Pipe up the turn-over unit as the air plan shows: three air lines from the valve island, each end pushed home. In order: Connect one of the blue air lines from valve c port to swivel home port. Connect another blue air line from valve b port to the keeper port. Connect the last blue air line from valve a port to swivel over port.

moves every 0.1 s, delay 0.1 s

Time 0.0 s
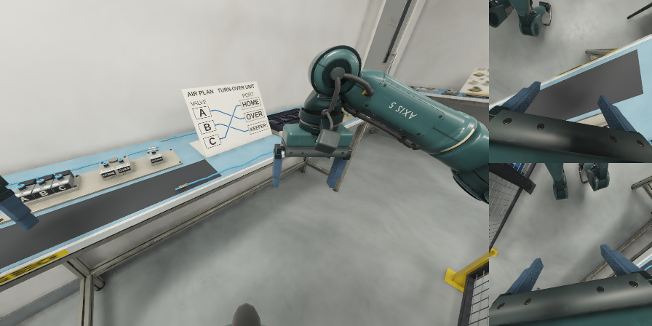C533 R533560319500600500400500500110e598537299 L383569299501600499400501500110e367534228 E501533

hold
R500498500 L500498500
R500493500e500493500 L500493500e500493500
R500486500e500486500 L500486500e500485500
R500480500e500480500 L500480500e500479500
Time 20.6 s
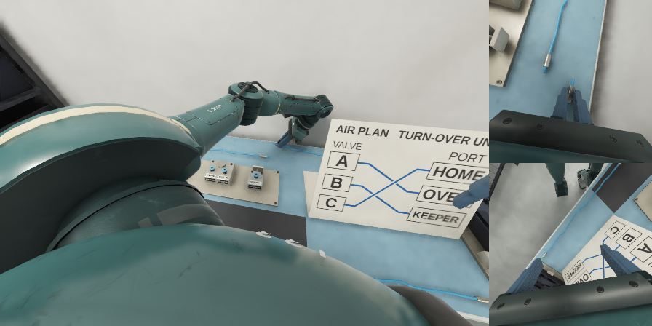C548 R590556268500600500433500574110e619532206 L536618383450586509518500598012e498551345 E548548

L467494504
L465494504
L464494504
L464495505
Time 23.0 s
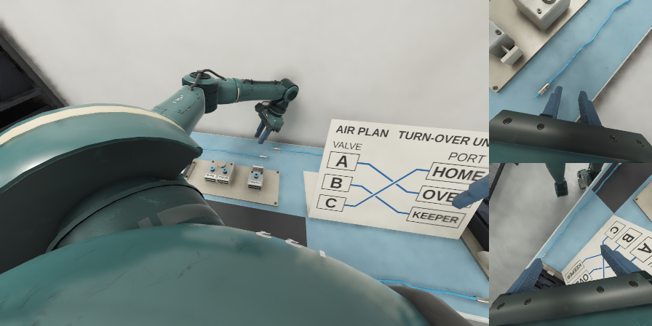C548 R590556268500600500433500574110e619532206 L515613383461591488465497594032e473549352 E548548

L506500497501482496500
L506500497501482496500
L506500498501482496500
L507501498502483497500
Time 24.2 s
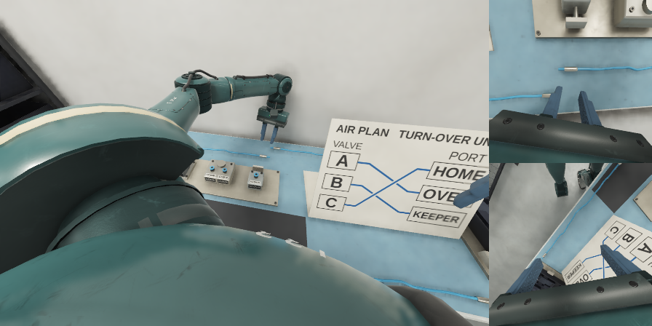C548 R590555268500600500433500574110e619531206 L524613381487597479408497540032e468549353 E548548

L506501500505483499500
L506502500504484499500
L504501500503490499500
hold
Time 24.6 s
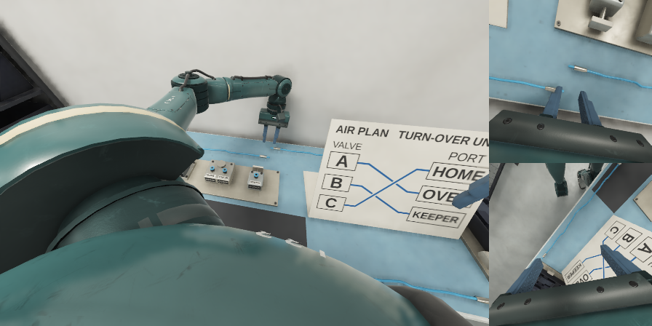C548 R590556268500600500433500574110e619532206 L527614381494598483401496515032e466549353 E548548

hold
hold
L502500500502493500500
L504501500504485499500
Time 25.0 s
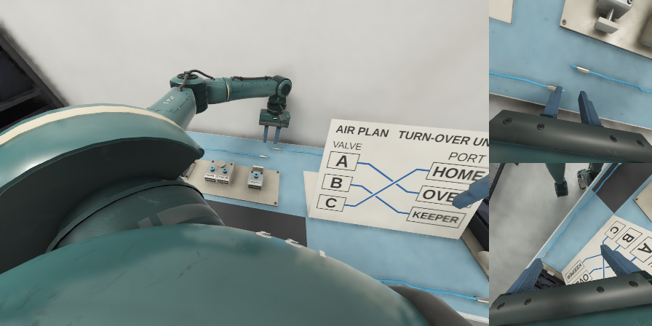C548 R590556268500600500433500574110e619532206 L527614381495599484401497512032e465549353 E548548

L506501500505483499500
L507500500505483499500
L506500500505483499500
L504501501504483499500
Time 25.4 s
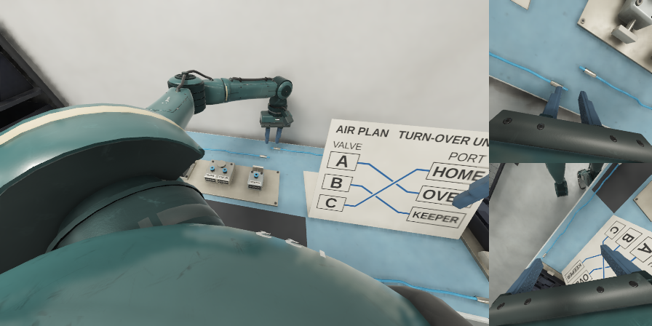C548 R590556268500600500433500574110e619532206 L530614381499599490401498488032e464549352 E548548

L504501502504482499500
L504501502503482500500
L504502500502482501500e503497500
L504502500502482501500
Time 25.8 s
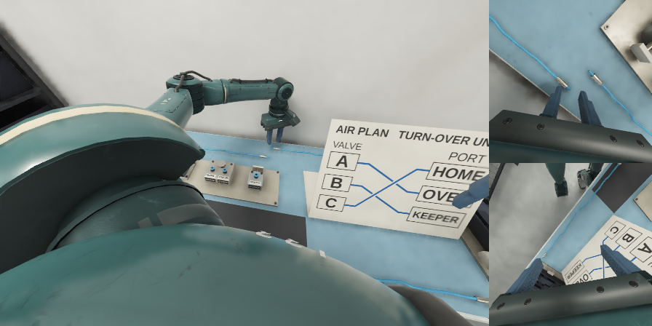C548 R590556268500600500433500574110e619532206 L531615381502600495406500465032e463550352 E548548

L504501500502483501500
L503501500501483501500
L503501501501482501500
L503501501501482501500
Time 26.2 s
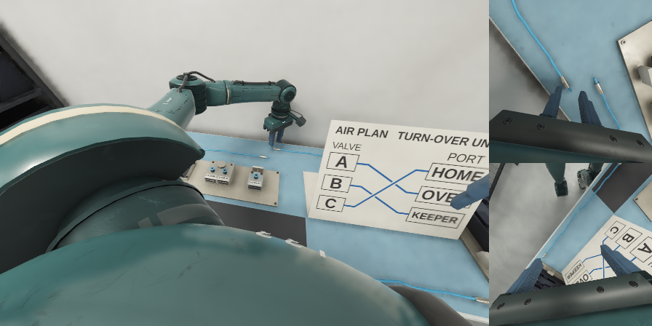C548 R590556268500600500433500574110e619532206 L533616381501600498421499439032e465550352 E548548

L504501500501482501500
L504501501501482501500
L503502501501482501500
L502502500501483501500
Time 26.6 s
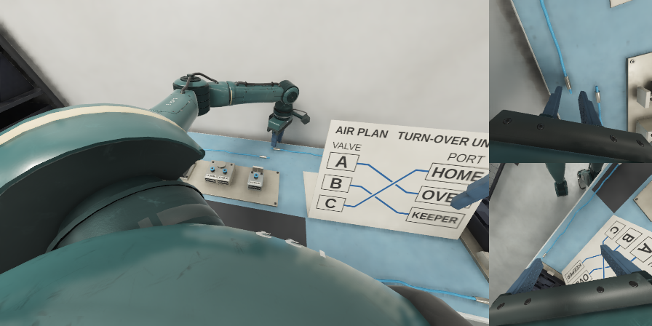C548 R590556268500600500433500574110e619532206 L534616382499600500438499422032e467551352 E548548

L503501500501483501500
L503501500501482501500
L503501500501483501500e506498501
L502501501501486501500
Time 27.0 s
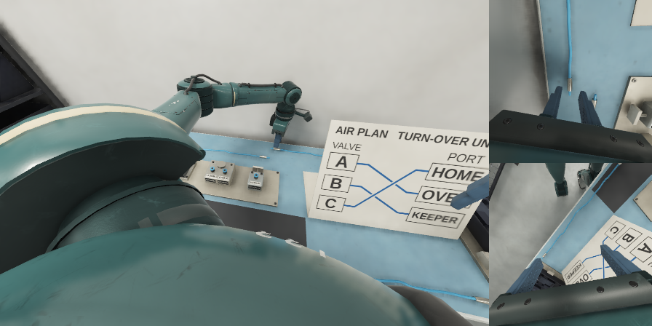C548 R590556268500600500433500574110e619532206 L536617382498600501464500407032e469551352 E548548

L501501501501489501500
L501501500500492501500
hold
L500500500500499500500
